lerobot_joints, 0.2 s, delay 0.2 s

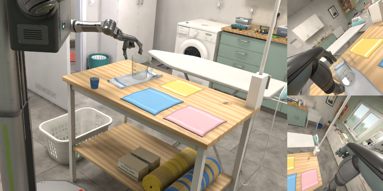R joints 118 4 40 12 -116 29, 709 70 1697, 0 0 -100, 100 0 0, 114, tips 18 -13 147, 25 124 148, 5 125 149, -15 125 145, -33 123 122. L joints -16 54 125 9 -65 58, 472 569 1036, 23 13 -96, -86 -43 -26, 85, tips 18 -4 148, 28 -107 149, 8 -107 149, -12 -48 78, -25 -46 71. Torso joints 928. Camera 369 -1371 1618, 9 91 -41, 100 -7 7
{"right_j1.pos": 117.9, "right_j2.pos": 3.8, "right_j3.pos": 40.0, "right_j4.pos": 12.2, "right_j5.pos": -116.2, "right_j6.pos": 29.4, "right_grip.pos": 100, "right_thumb_x.pos": 17.7, "right_thumb_y.pos": -12.7, "right_thumb_z.pos": 147.0, "right_index_x.pos": 25.1, "right_index_y.pos": 124.1, "right_index_z.pos": 148.4, "right_middle_x.pos": 4.7, "right_middle_y.pos": 124.6, "right_middle_z.pos": 149.1, "right_ring_x.pos": -14.9, "right_ring_y.pos": 125.1, "right_ring_z.pos": 144.7, "right_little_x.pos": -33.4, "right_little_y.pos": 122.9, "right_little_z.pos": 122.4, "left_j1.pos": -15.7, "left_j2.pos": 54.1, "left_j3.pos": 125.5, "left_j4.pos": 9.3, "left_j5.pos": -64.8, "left_j6.pos": 58.0, "left_grip.pos": 74, "left_thumb_x.pos": 17.9, "left_thumb_y.pos": -4.3, "left_thumb_z.pos": 148.0, "left_index_x.pos": 28.0, "left_index_y.pos": -106.8, "left_index_z.pos": 149.3, "left_middle_x.pos": 7.6, "left_middle_y.pos": -107.2, "left_middle_z.pos": 148.8, "left_ring_x.pos": -11.6, "left_ring_y.pos": -47.6, "left_ring_z.pos": 78.4, "left_little_x.pos": -25.1, "left_little_y.pos": -46.4, "left_little_z.pos": 70.6, "t1.pos": 928.4}

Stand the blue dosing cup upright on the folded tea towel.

{"right_j1.pos": 117.9, "right_j2.pos": 3.9, "right_j3.pos": 39.8, "right_j4.pos": 12.2, "right_j5.pos": -116.1, "right_j6.pos": 29.3, "right_grip.pos": 100, "right_thumb_x.pos": 17.7, "right_thumb_y.pos": -12.6, "right_thumb_z.pos": 147.0, "right_index_x.pos": 25.1, "right_index_y.pos": 124.1, "right_index_z.pos": 148.4, "right_middle_x.pos": 4.7, "right_middle_y.pos": 124.6, "right_middle_z.pos": 149.1, "right_ring_x.pos": -14.9, "right_ring_y.pos": 125.1, "right_ring_z.pos": 144.7, "right_little_x.pos": -33.4, "right_little_y.pos": 122.9, "right_little_z.pos": 122.4, "left_j1.pos": -26.6, "left_j2.pos": 57.8, "left_j3.pos": 130.7, "left_j4.pos": 16.5, "left_j5.pos": -52.5, "left_j6.pos": 47.4, "left_grip.pos": 75, "left_thumb_x.pos": 18.0, "left_thumb_y.pos": -4.1, "left_thumb_z.pos": 148.0, "left_index_x.pos": 28.0, "left_index_y.pos": -107.0, "left_index_z.pos": 149.3, "left_middle_x.pos": 7.6, "left_middle_y.pos": -106.8, "left_middle_z.pos": 148.9, "left_ring_x.pos": -11.7, "left_ring_y.pos": -47.7, "left_ring_z.pos": 78.0, "left_little_x.pos": -25.0, "left_little_y.pos": -46.5, "left_little_z.pos": 70.1, "t1.pos": 928.4}
